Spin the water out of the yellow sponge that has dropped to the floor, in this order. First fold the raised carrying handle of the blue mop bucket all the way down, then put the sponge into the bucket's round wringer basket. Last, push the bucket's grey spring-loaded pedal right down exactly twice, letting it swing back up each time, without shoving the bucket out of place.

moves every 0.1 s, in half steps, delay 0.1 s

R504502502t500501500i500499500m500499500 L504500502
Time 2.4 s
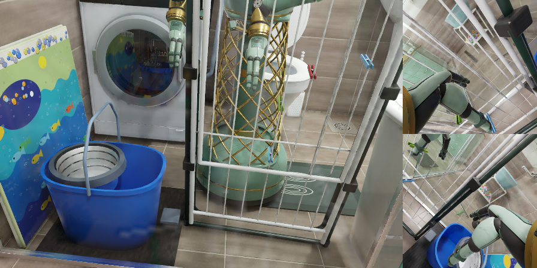C529 R482572502500600500491500400081t513490603i518589604m503589605e474488493 L535574470500600500509500600080t513510603i518411604m503411605e588507479

R494514498496504496500t500509501i500491501m500491500 L504500506
R477530490493510489500t500511501i500487501m500488500 L505500512
R469534487491518489500t500514501i500487501m500488500 L506500523504500500500
R469524489491528493500t500512500i500488500m500488500 L509498533508502501500
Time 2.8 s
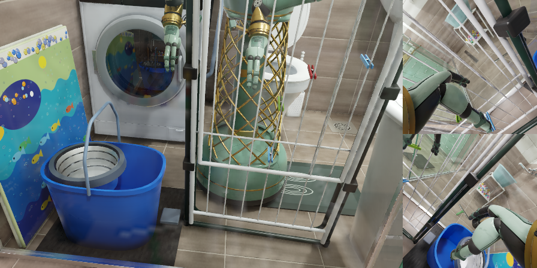C529 R478576500505600497486498401067t513499605i518578605m503580605e472490494 L535573471500600501509499600080t513510603i518411604m503411605e588507479

R473512492490532495500t500512500i500489500m500488500 L513496543510502503500
R472506496490534497500t500502500i500499500m500495500 L518492550514502503500
R472504496490534499500t501512499i500494499m500496499 L522490554518504501500
R470502496492534501500t500503500i500496500m500496500 L524488556520504502500
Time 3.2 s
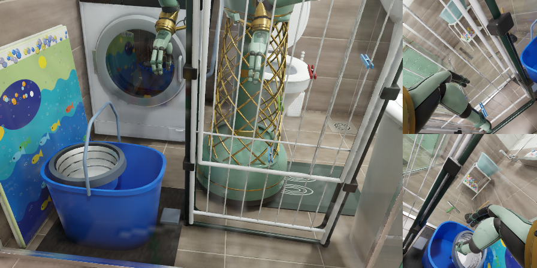C529 R471579498507599488462492408047t513509605i518569606m503569605e466493499 L538572481498599510511490599080t513510603i518411604m503411605e591507479

R468498495492534499500t500504500 L526488556520504502500e512500499
R466496495490536499500t500510498i500493499m500495499 L526486554522504502500e514504501
R464496495490536499500t501523494i500485496m500492498 L524486550520504502500
R460494495492534499500t500498500i500501500m500499500 L523488542518504501500
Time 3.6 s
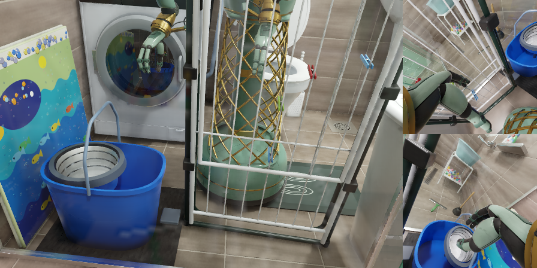C529 R463578496503598480438486423030t513519604i518561605m503563605e462493503 L543568494497596526514475596080t513510603i518411604m503411605e596507479

R456492493492534499500m500502501 L520490532514502501500
R452490492490534499500 L514494521510502501500
R446488494490534499500 L509498513506502498500
R440486493490534499500
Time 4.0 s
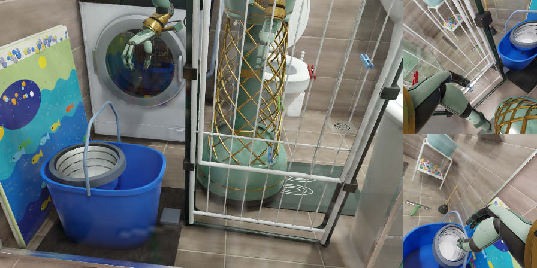C529 R452576494498596474420483443035t513516604i518563605m503564605e458489507 L546566500496594535516466593080t513510603i518411604m503411605e600506479

R437486491490534499500 L504502502500500500500
R431484490490534499500
R435482491490530497500
R443484491492524497500
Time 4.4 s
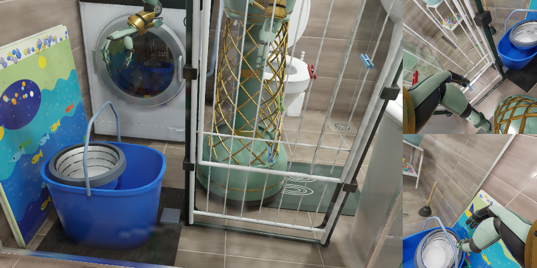C529 R436573491493594468408481467037t513514604i518564605m503564605e456484511 L546565500497593536516465592080t513510603i518411604m503411605e600506479

R462488495494514500500
R486494501
hold
R504500502
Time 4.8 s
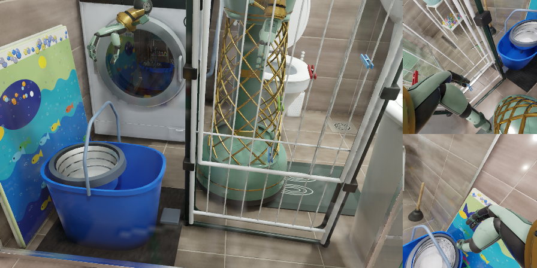C529 R429571490491593465405482475037t513514604i518564605m503564605e455481514 L546566500497593536516465592080t513510603i518411604m503411605e600506479

hold
hold
hold
R506498504 L506504504
hold
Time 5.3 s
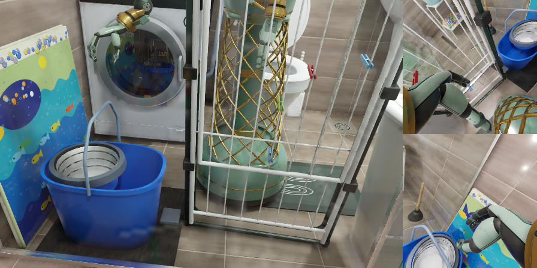C529 R429571490491593465405481475037t513514604i518564605m503564605e455481514 L546566500497593536516465592080t513510603i518411604m503411605e600506479

hold
R504500502 L504504502
hold
hold
R504508502e498516500 L504510502e488510499
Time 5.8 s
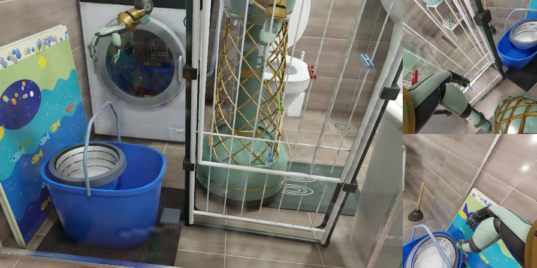C529 R429571490491593465405481475037t513514604i518564605m503564605e455481514 L546566500497593536516465592080t513510603i518411604m503411605e600506479

R504522502e498530500 L504524502e488524499
R502534502e498544500 L502538502e488534499
R502546502e498554498 L502548500e488540501
R504546502e498556500 L504548500e488540499
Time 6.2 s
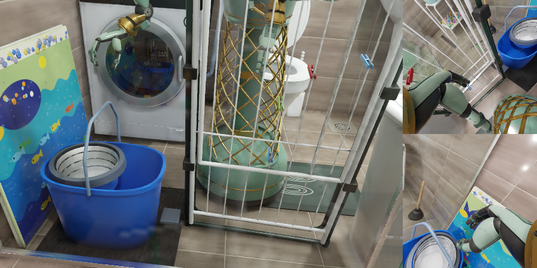C529 R429576490491593465405481475037t513514604i518564605m503564605e455486514 L546571501497593536516465592080t513510603i518411604m503411605e600511479

R504542502e498550500 L504546502e488540499
R504538502e498548500 L504542502e488538499
R502536502e498544500 L502538502e488536499
R502532502e500540500 L502534502e488532499
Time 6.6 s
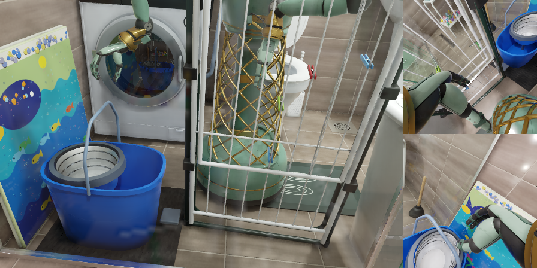C529 R429586490491593465405481475037t513514604i518564605m503564605e454496513 L546581500497593536516465592080t513510603i518411604m503411605e600520479

R504530502e500540500 L504534502e488530497
R504536502e500544500 L504540502e488536497
R502538502e500548500 L502542502e488540499
R502530502e500540500 L502534502e488534499
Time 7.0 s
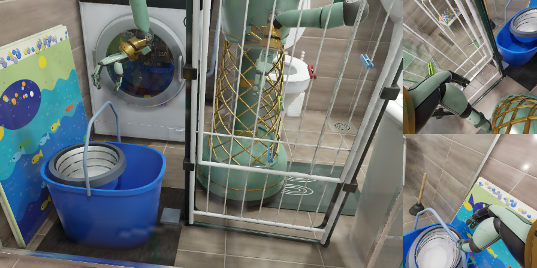C529 R429594490491593465405481475037t513514604i518564605m503564605e455504513 L547589501497593536516465592080t513510603i518411604m503411605e600528479

R504516502e500526500 L504520502e490522497
hold
L502502500
R502500502
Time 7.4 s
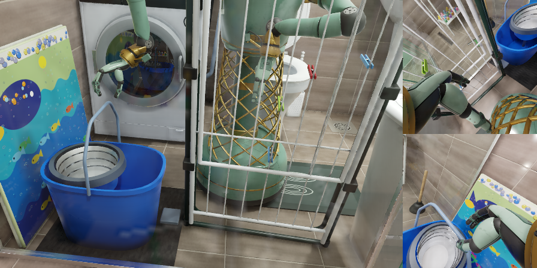C529 R430598490491593465405481475037t513514604i518564605m503564605e455508513 L546593501497593536516465592080t513510603i518411604m503411605e600534479

hold
hold
R500518494500502500500t500505500i500495500m500495500
R497536488
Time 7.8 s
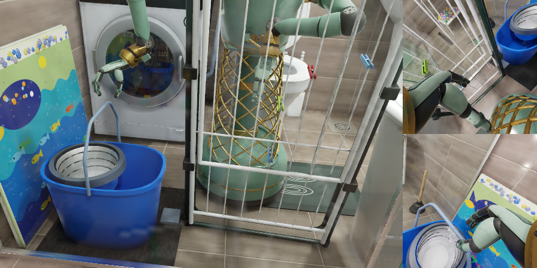C529 R429599490491593465405481476037t513514604i518564605m503564605e455508513 L546593500497593536516465592080t513510603i518411604m503411605e600533479

R495538488t500505500i500495500m500495500
R495532488t500504500i500496500m500496500
R498520494t500504500 L504502502
Ri500497500m500499500
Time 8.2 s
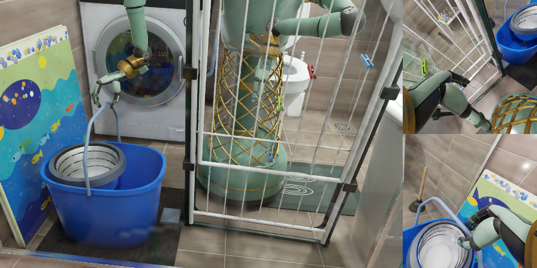C529 R428607486490593465405481476025t513520604i518557605m504557605e455516512 L546593500497593536516465592080t513510603i518411604m503411605e600533479

Ri500499500m500499500
Rt500503499i500497499m500498499
Rt500502500i500497500m500497500
Rt500504500i500496500m500496500
Ri500497501m500496501
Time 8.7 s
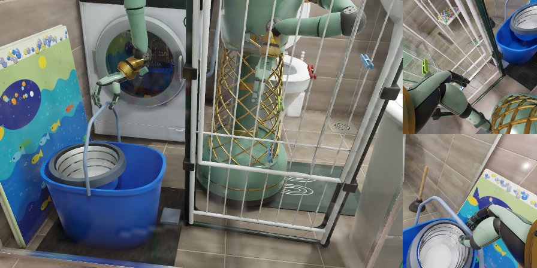C529 R428607486491593465405482476017t513524604i518554605m504555605e455517511 L546593500497593536516465592080t513510603i518411604m503411605e600533479

Rt499503500i500495500m500496500
Rt499503500i500494500m500495500
Rt500504501m500495500
Rt500504500
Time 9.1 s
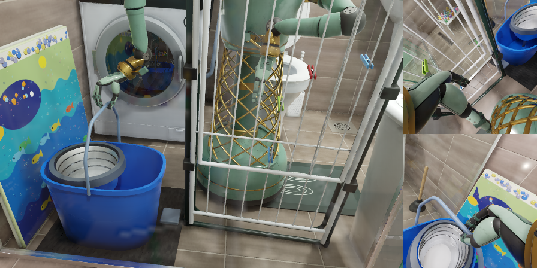C529 R428607486491593465405482476009t513528604i518548606m504549605e455517511 L546593500497593536516465592080t513510603i518411604m503411605e600533479

R508498503498500500500t500501500m500500499
R532500499496502498500t500505498i500494498m500499499
R560506497493504493500t501510496i499491496m500498498
R583514497491506489500t501513495i499490496m500497499
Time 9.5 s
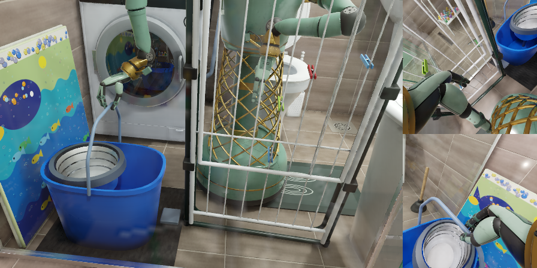C529 R434608486492592463404483478004t513529604i518546605m504547604e456518510 L546593500497593536516465592080t513510603i518411604m503411605e600533479

R595524496489508487500t501513495m500497499
R597534494489506487500
R593542493489506487500t502510497i500490497
R587552495489506487500i500490496
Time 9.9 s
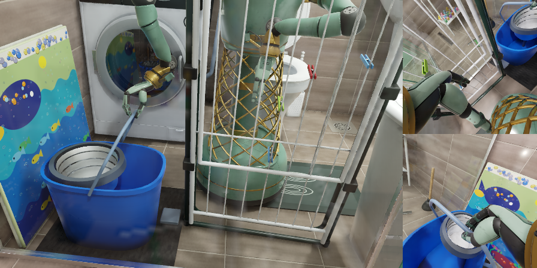C529 R452614484497590457402489485000t512532603i517546605m504544603e460526505 L546593500497593536516465592080t513510603i518411604m503411605e600533479

R583562495489506485500i499489496m500499500
R575570496489506485500
R566576497489506485500
R554582498489506485500
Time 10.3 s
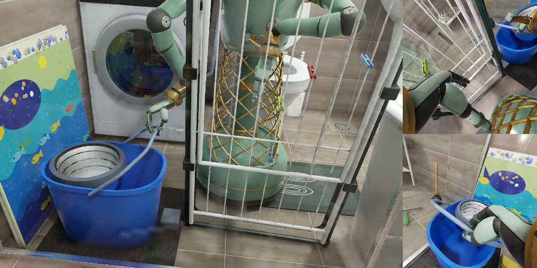C529 R469629483503586449400498491000t512535603i517546605m504543603e471543502 L546593500497593536516465592080t513510603i518411604m503411605e600533479

R544584500489504487500t502504499i500491497
R532572501491504489500t501503499
R520556500495502492500t501501500i500494498
R510530499498500496500t500501500i500497499
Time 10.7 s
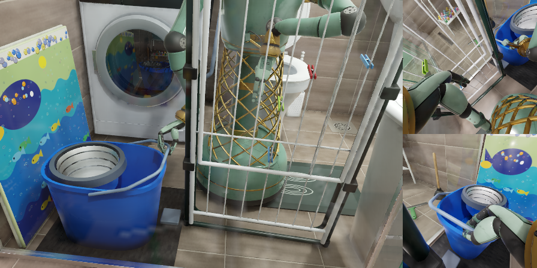C529 R478646482508581442400506496000t513536603i517546606m504543603e483559507 L546593500497593536516465592080t513510603i518411604m503411605e600533479

R504508500t500499500i500500499m500501500
Rt500498500i500501499m500503500
R500500500500498500500t500496500i499502499m500504500
Rt500495500i499503500m500505500
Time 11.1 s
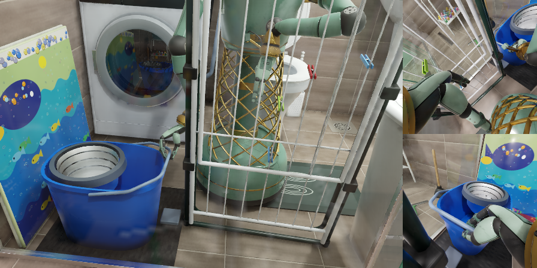C529 R479649482509581442400508496000t513535603i517548605m504545603e486562509 L546593500497593536516465592080t513510603i518411604m503411605e600533479

R498498500t500490501i500510500m500510501
Rt500490501i501509500m500509501
Rt500492501i501506500m500507501
Rt500495501m500504501
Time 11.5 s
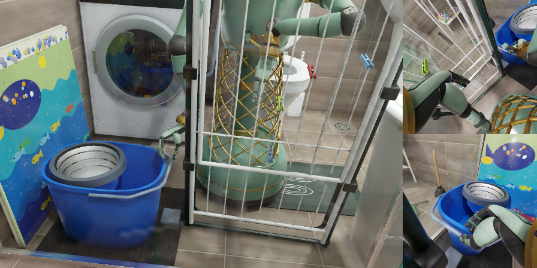C529 R479649482509581442400508495018t513525604i517557605m504555604e486562509 L546593500497593536516465592080t513510603i518411604m503411605e600533479

hold
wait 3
R500498500
R498498500
hold
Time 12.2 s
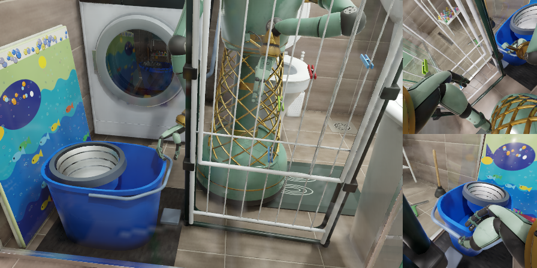C529 R478649482509581442400508495024t512521604i517558605m503557605e485562509 L546593500497593536516465592080t513510603i518411604m503411605e600533479

hold
R502500502
R502496504
R499478508
R493462517t500496500i501504500m500504500
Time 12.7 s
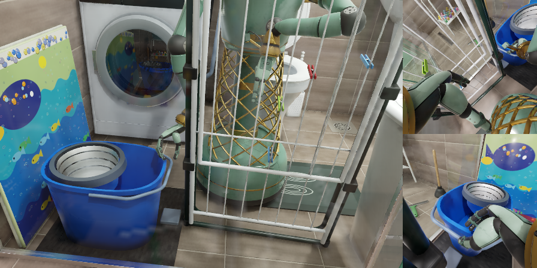C529 R478648482509581442400508495024t512521604i517558605m503557605e485561509 L546593500497593536516465592080t513510603i518411604m503411605e600533479

R475462536502502500500t500487500i501512500m500513500
R458470555504502500500t500480500i500520500m500520500
R444478568504500502500t500476500i500524500m500524501
R438482573504500502500t500479498i500518499m500521500
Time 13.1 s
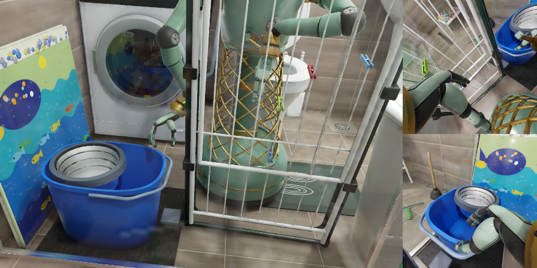C529 R469640494508582444400507496062t512503605i518578606m503577606e474555509 L546593500497593536516465592080t513510603i518411604m503411605e600533479

R436484577504502502500i500511498
R434486577504502502500
R434486575506502500500
R436484575508502501500
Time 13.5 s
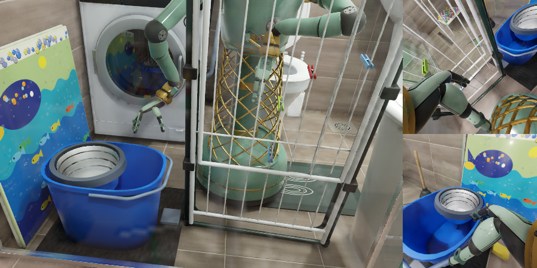C529 R456637508507584446400507497081t512490603i518587605m503590605e467553514 L546593501497593536516465592080t513510603i518411604m503411605e600533479

R436482575510502503500
R436482573512504503500
R438480573514504503500
R438478573518504505500
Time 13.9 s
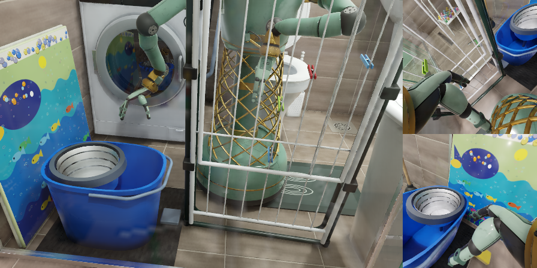C529 R441633525506588453400506499081t512490603i518588605m503590605e459549522 L546593501497593536516465592080t513510603i518411604m503411605e600533479

R438476571522506506500
R438474571526508506500
R438474571528508506500
R438476567528508506500
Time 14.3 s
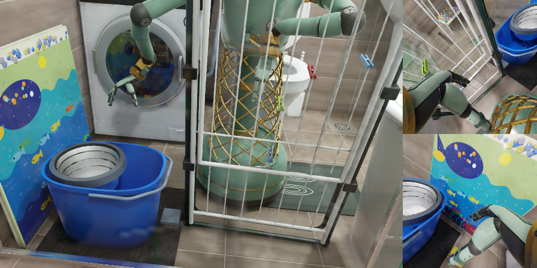C529 R425627544500596471400502505081t512490603i518588605m503590605e453541528 L546593501497593536516465592080t513510603i518411604m503411605e600533479

R445482560524506504500
R456486551516504503500
R476490530510502503500
R495496510504500502500
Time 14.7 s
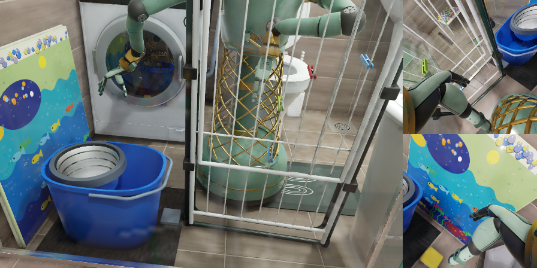C529 R415624555498599483400499509081t512490603i518588605m503590605e451540531 L546593501497593536516465592080t513510603i518411604m503411605e600533479

hold
hold
hold
R504500498
R504506498e500510500 L502508502e488506499
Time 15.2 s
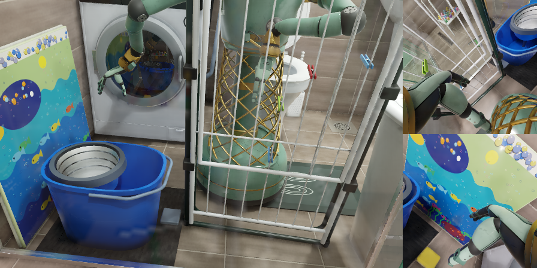C529 R414624555497599484400498508081t512490603i518588605m503590605e451540532 L546593500497593536516465592080t513510603i518411604m503411605e600533479

R504512500e500518500 L502516502e488514499
R502520500e502526500 L502524500e488520499
R502528500e502534500 L504530500e488528499
R504534500e502540500 L504538502e488536499
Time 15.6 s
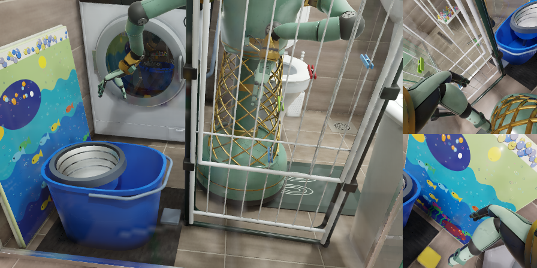C529 R414628555497599484400498508081t512490603i518588605m503590605e451542532 L546597500497593536516465592080t513510603i518411604m503411605e600536479

R504540500e504548500 L502544502e488540499
R502548500e506556500 L502552500e488542501
R502546500e506552500 L502550500e488542499
R502540500e502544500 L502542502e488538499
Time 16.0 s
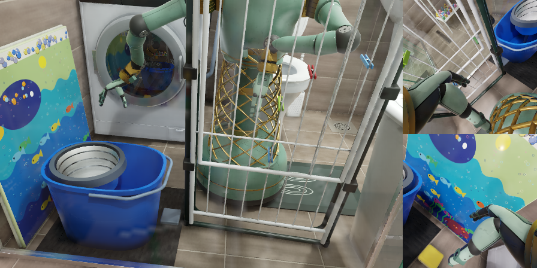C529 R414638555497599484400498508081t512490603i518588605m503590605e452552532 L546607500497593536516465592080t513510603i518411604m503411605e600545479

R502536500e502542500 L504538502e490538499
R504536500e502544498 L504540502e490538499
R504538498e502546498 L502542502e488538499
R502540500e502546500 L502544500e490540499
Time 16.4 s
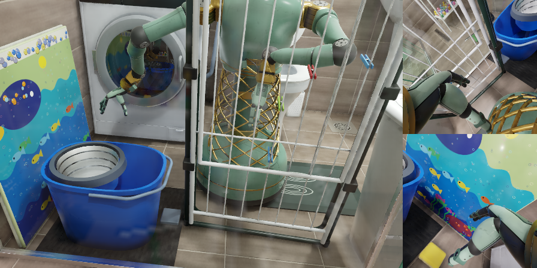C529 R415648555497599484400498508081t512490603i518588605m503590605e452563532 L546617501497593536516465592080t513510603i518411604m503411605e600556479

R502538500e502544500 L502540500e490540499
R502538500e502546500 L502542500e490538499
R502538500e502546500 L502542502e490538499
R502538500e502544500 L502538502e490538499
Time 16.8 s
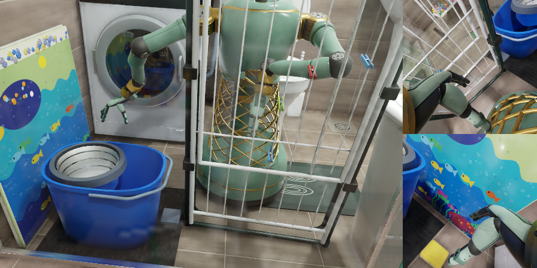C529 R414656555497599484400498508081t512490603i518588605m503590605e452570532 L546625500497593536516465592080t513510603i518411604m503411605e600563479

R502540500e502546500 L502542502e490538499
R504538498e502546498 L502542500e490538499
R504536498e502542498 L502540500e492538499
R502536500e502542500 L504538500e492536499
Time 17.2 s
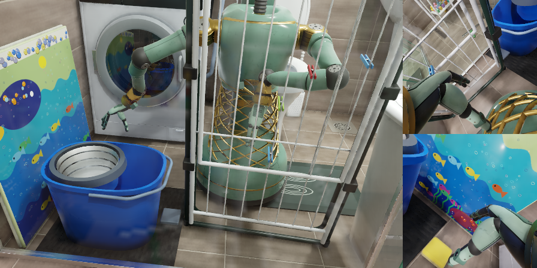C529 R415665555497599484400498508081t512490603i518588605m503590605e452579532 L546634501497593536516465592080t513510603i518411604m503411605e600572479

R502538500e502546500 L504542500e492538499
R502540500e502548500 L502544502e490542499
R502540500e502548500 L502544502e490542499
R502540500e502546500 L502542500e490540499
